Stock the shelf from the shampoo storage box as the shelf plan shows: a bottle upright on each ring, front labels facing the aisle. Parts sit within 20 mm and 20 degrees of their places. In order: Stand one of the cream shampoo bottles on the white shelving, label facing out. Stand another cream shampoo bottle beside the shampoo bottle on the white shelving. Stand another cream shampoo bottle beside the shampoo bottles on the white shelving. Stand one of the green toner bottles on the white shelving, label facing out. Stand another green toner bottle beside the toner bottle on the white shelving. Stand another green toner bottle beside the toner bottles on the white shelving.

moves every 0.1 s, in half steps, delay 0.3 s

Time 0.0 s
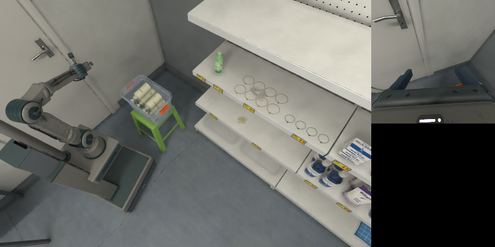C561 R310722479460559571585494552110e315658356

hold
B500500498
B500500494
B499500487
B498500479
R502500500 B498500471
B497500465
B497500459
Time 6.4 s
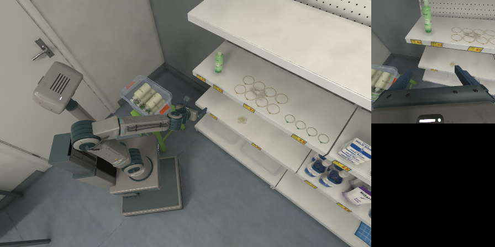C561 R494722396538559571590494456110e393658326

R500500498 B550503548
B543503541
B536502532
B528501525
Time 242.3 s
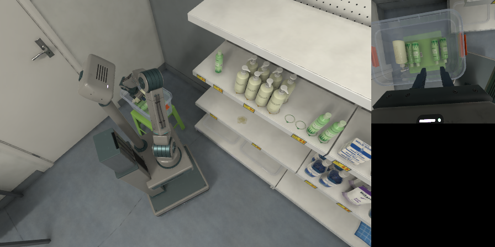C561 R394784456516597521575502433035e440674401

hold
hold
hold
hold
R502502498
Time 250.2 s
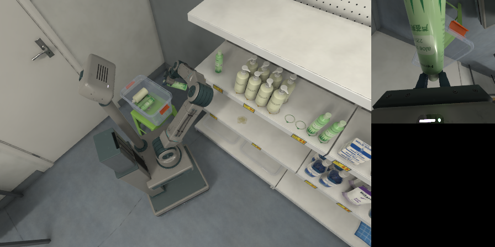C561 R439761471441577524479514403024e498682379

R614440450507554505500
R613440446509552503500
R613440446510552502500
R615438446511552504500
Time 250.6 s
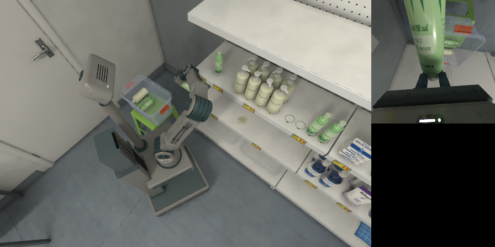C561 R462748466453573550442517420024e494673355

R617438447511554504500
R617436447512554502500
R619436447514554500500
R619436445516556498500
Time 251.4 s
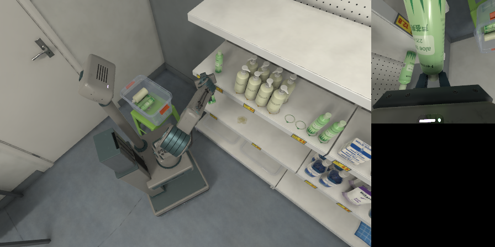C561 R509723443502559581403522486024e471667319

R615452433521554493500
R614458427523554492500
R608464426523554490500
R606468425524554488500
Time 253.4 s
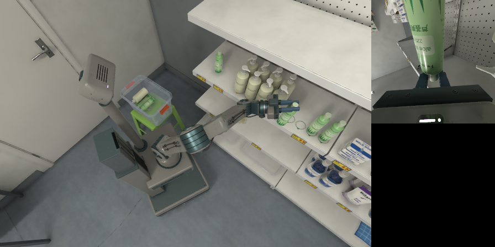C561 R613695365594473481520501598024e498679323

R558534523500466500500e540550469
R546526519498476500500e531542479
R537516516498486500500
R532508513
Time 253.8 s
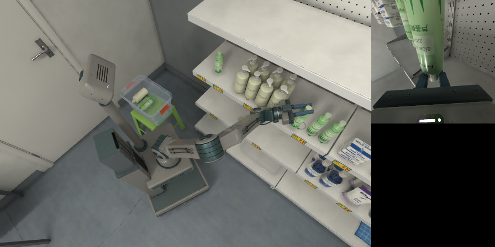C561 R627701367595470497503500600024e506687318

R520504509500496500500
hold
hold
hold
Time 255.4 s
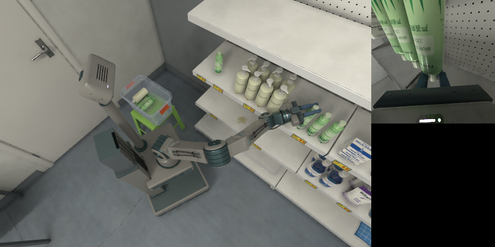C561 R636706370595470509491501600024e512695316

R500510500
R500500500
hold
hold
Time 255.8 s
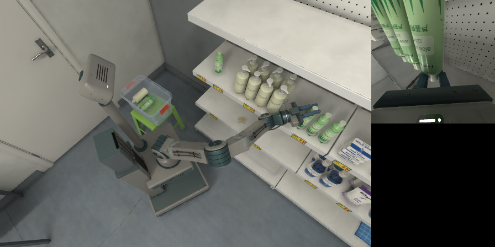C561 R636707370595470509491501600024e513696316

hold
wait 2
R500500500500500502515
R500500500500500502510
R500500500
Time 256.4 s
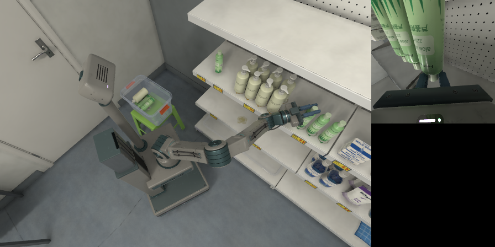C561 R636707370595470509491501600024e513696316

hold
hold
hold
R486504498
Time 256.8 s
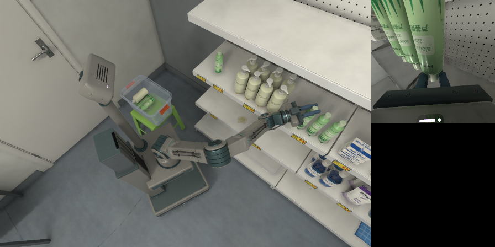C561 R636707370595471509491501600027e513696316

R461512496
R434520492
R414526491e462472476
R405518490500508500500e458464488
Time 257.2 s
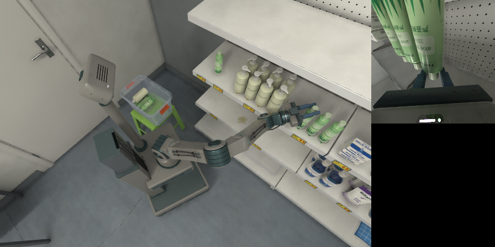C561 R634708370595471509491501600034e512695316

R405500490500522500500e458454515
R406480509497524505504e445438535
R403466537492510515500e415420542
R404462560488488524497e387412538
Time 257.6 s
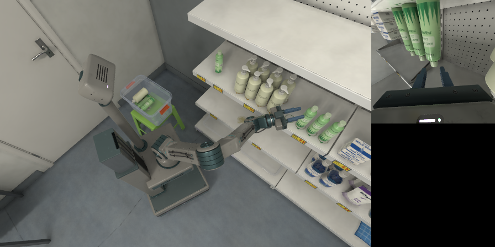C561 R617712368596471505495501600034e505689312

R408468573487470530500e369418533
R417478576483458531500e369432529
R419482579480454529500e378450521
R419486579478454528500e399472502
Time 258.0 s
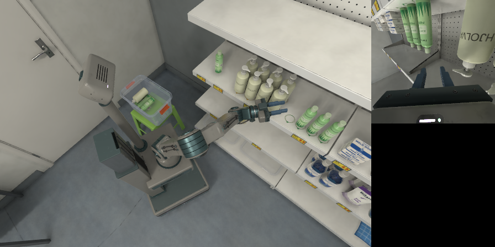C561 R597706376598482506495506600035e488674319

R419484579476454528500e422488482
R417482578473454524500e439496473
R413482578471454521500e454500475
R409488579470452517500e465502481
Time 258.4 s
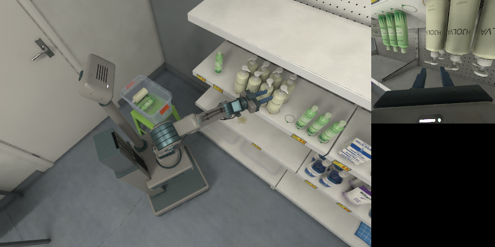C561 R581702393593506537463515592035e464663323

R405490578470452513500
R403498576469452509500
R401504576468450505500
R399512577470450503500e513504492
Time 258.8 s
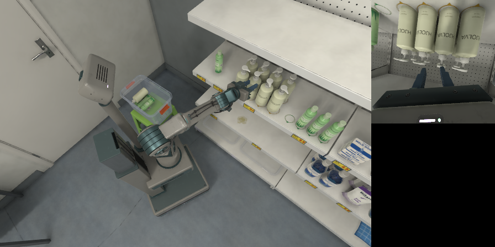C561 R563700409574528561433524571035e453663320

R397518577471450498500e518502499
R391528578473448494500e527502504
R392536576474448492500
R392544574476448492500
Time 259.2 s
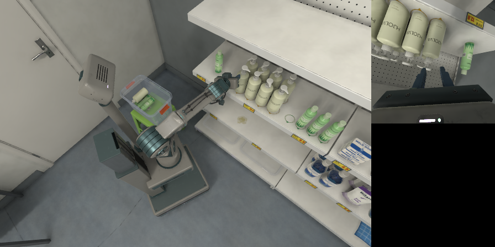C561 R542701424550545573414534538035e452663318

R392550572480450489500
R393556569482450487500
R393560565485450484500e538498537
R392560563487450484500e537498545
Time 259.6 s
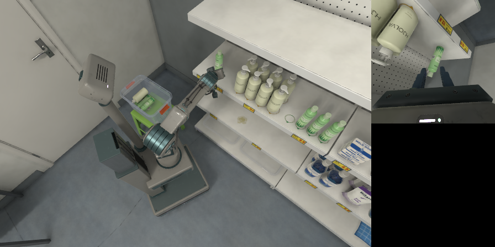C561 R520710440526557578410543498035e458663320

R392560559489452483500
R392558557489450483500
R389558556491450483500
R387556552493450483500
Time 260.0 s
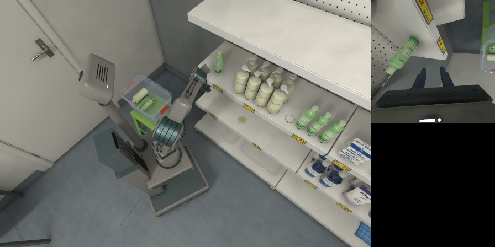C561 R498722454505564577422550463035e466663328

R384554547495450483500
R381552543498448484500
R379550539498448484500
R378550535498448484500
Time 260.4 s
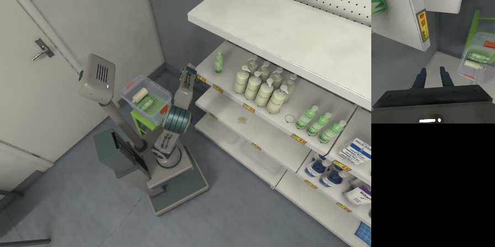C561 R476734466487569571446556437035e474663340

R375548532500448484500
R374548526500450484500
R376550519495454483500
R374552512493458479500
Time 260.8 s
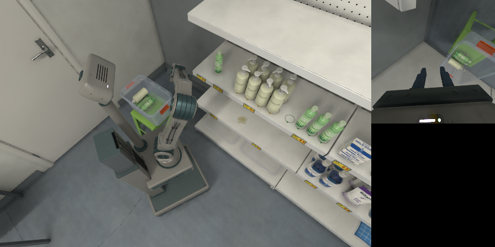C561 R451745474471573562479558421035e480665356

R378552507490460477500
R381552500488464474500
R384554498485468470500
R386554494486470464500
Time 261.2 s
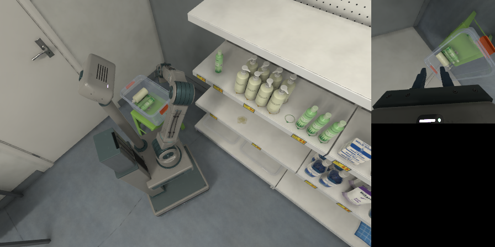C561 R426756478463580548513556418035e478668375

R389554489486472462500
R393552486487472457500
R394552484491472453500
R398552484493474453500
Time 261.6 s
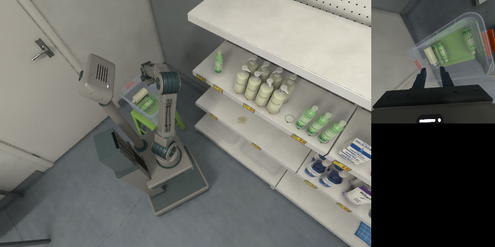C561 R403767478474591532543540419035e462671392

R406546482495476454500
R423538486496480460500
R441528487499484468500
R462520492501488478500
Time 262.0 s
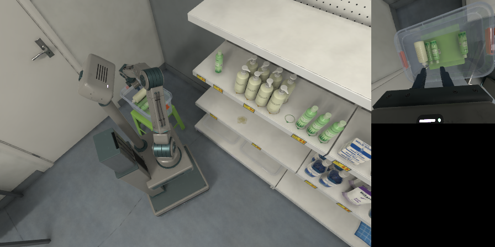C561 R382778475500598522567516428035e441678407

R481508495
R494502499
R502498500500500500500
hold
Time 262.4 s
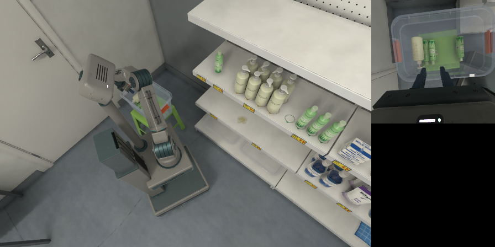C561 R371783473518596521576500435035e424687413

R500500500
R500508500497500505500
R500528502490500512500
R503552504481500521500
R503574506470500531500
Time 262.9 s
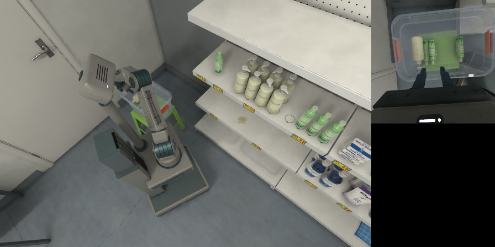C561 R371783473518596521576500435035e423688414

R503588506465500538500
R503598508462498540500
R503602506465498538500
R501604506474498530500
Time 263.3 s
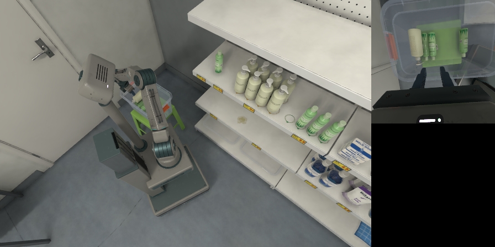C561 R371793474505599509576502435035e429693420

R498606502485500519500
R496606499493500509500
R496606499
R496602499
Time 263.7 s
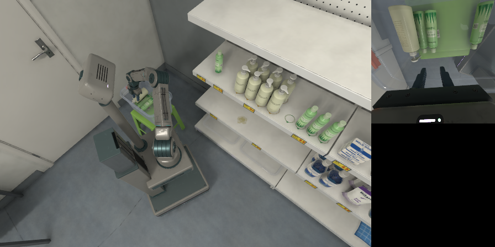C561 R372814475480597486576506435035e442713434

R496596499
R496578499
R498554498
R500526500
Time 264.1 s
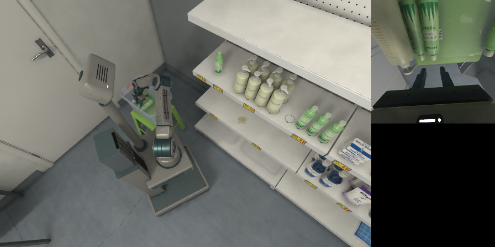C561 R371838475476596483576507435035e440732441

R500508500500500500500
hold
hold
R500500500
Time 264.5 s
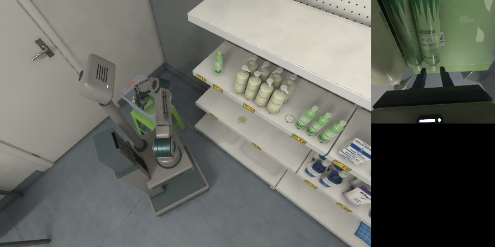C561 R370848475476596483576507435035e438737442

R500504498
R498510498
R497512496
R496512499
R495510497
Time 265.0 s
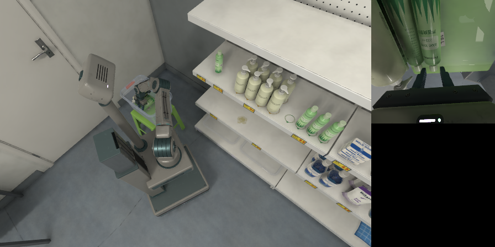C561 R370848475476596483576507435035e438738442

R496510499
R498510498
R498510498
R497512496
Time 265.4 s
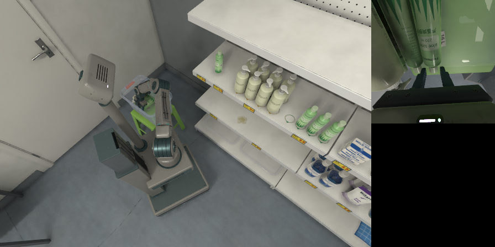C561 R369851474476596483576507435035e437739442

R497512496
R498512498
R498510498
R497510496
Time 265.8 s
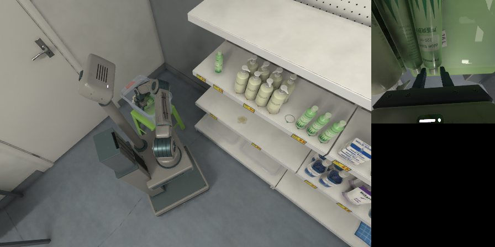C561 R369853474476596483576507435035e436741442

R495510497
R496512499
R498512498
R498510498
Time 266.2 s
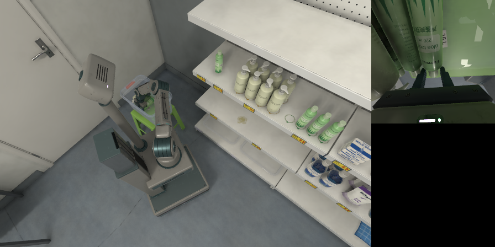C561 R368855474476596483576507435035e435743442

R498506498
hold
hold
R500500500500500500465
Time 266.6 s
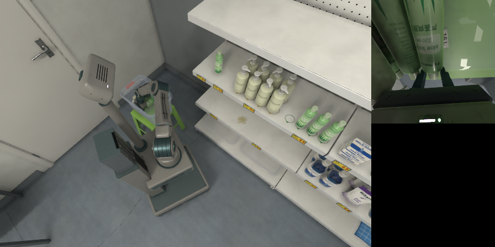C561 R368858473476596483576507435035e435745442

hold
hold
hold
R500498500
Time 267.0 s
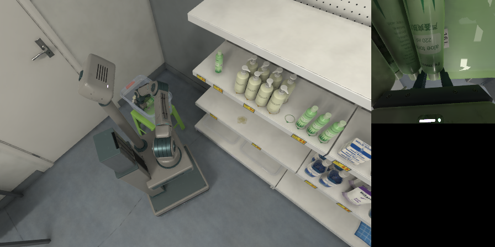C561 R367858473476596483576507435024e434745442

R502482500
R504462499
R504444501
R506438501
R509426503
R508414501498498500500
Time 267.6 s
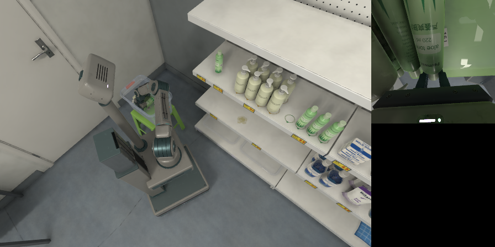C561 R368855473476595482576507435024e435742442

R508402501496498501500
R510396502494500501500
R510392502494500501500
R510392500492498501500
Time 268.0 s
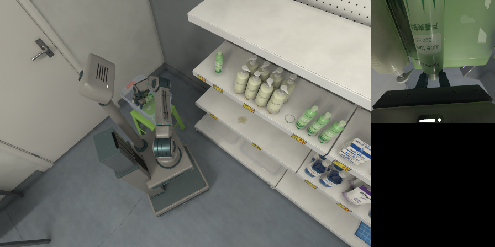C561 R369840473476595482576507435024e439732441

R510388500490498504500
R510384500486500504500
R510386500486500504500
R508394499486498504500
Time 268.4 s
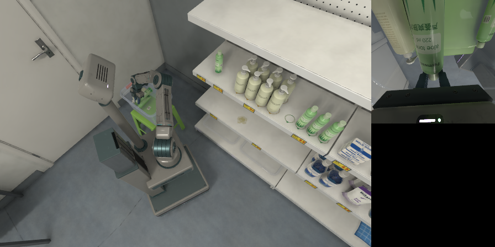C561 R371819473474594477576505435024e444720437

R506412499488498504500
R506432501490500504500
R502460500
R502484500
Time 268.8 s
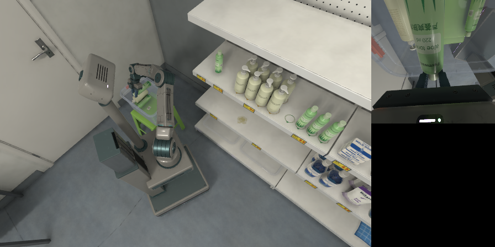C561 R373796473471590468576502435024e449713434

hold
hold
hold
hold
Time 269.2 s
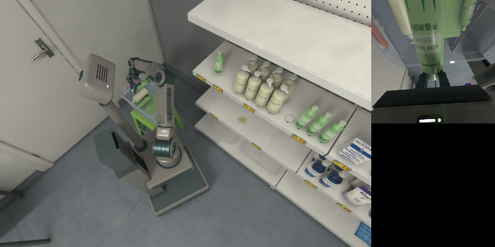C561 R373787473469588464576500435024e449710433

R500500500
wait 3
R523494503502512502500
R546490507503524506500
R573484511504540510500
R585480513504548514500
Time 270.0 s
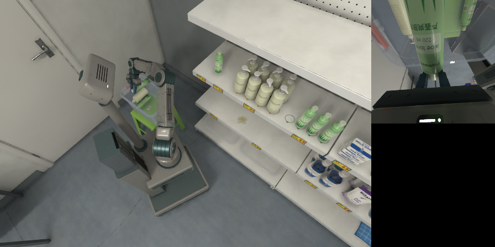C561 R373787473469588464576500435024e449711433

R599476511504554514500
R605476512504554514500
R607474510506556513500
R609472509508556513500
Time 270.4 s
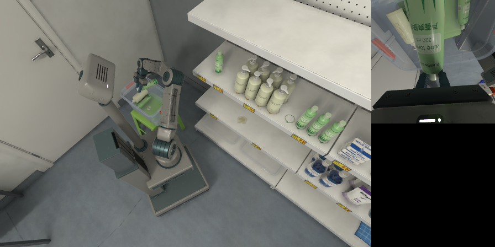C561 R386785475456586475558506419024e465704427

R612468505506556513500
R612466503506556513500
R615462498506556513500
R616456492506554513500
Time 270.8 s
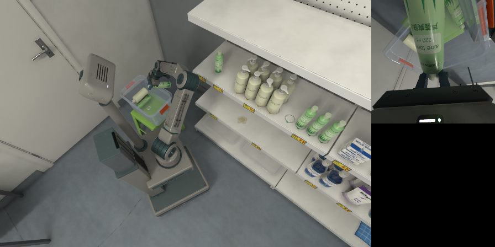C561 R408780477442581500521514403024e485694411

R617448482503554518500
R615442470501552520500
R606434453498546525500
R594428441496538527500
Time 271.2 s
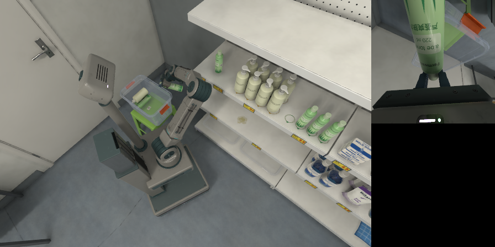C561 R431772477439575527480519404024e498687390

R587424434494536527500
R586422430495536523500
R588426432495538517500
R594430431495540509500
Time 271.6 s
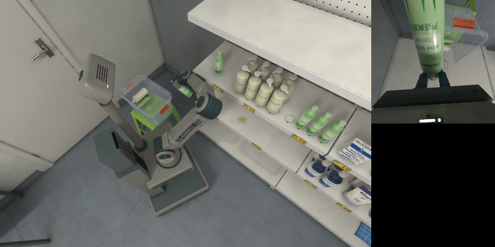C561 R453759468440564547446511416024e507683363

R599434434494544503500
R603434435492548499500
R608438439489550496500
R612442438488550490500
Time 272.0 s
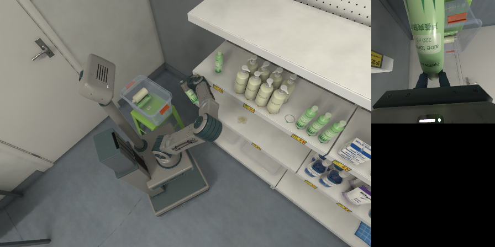C561 R474742452450559563422501437024e497676329

R616444437486552488500
R618446439484554488500
R618448439486556490500
R620452437491558491500
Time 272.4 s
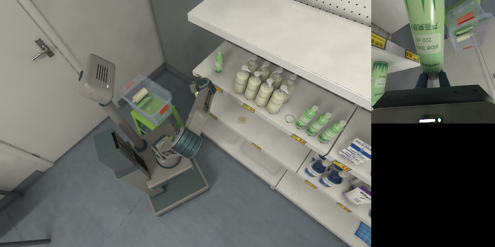C561 R493731440473564572407501464024e479670318

R619456433497558494500e433484512
R619460433503558495500e446488517
R617464435511558492500
R613468434515556492500
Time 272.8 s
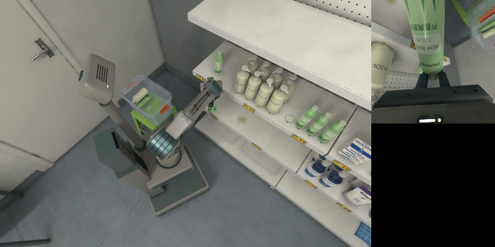C561 R516720427506571570400505503024e460664317

R609472434521554489500
R608476437522552484500
R602478438525550480500
R596482440525548478500
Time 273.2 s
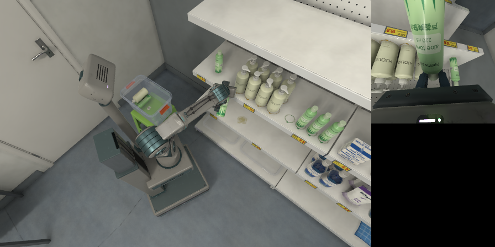C561 R539714413536565567410507542024e451663318

R592484439527548476500
R590486441526546472500
R586488442523544468500e536500511
R584490442521542466500e547500515
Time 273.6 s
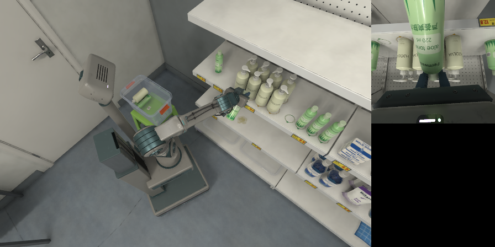C561 R560710400566548559431507572024e450663319

R578488443519542467500e553500528
R573488446517540465500e558502535
R571486446515540463500e576512520
R573484446510540462500e595526499
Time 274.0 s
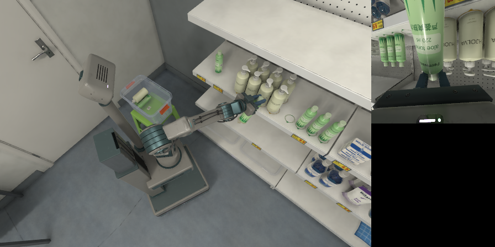C561 R578708388589522540458505590024e456663321

R577488446508538462500e615544482
R579492451506534463500e624560475
R579496472505512469500e610566465
R573498499505484477500e582564455
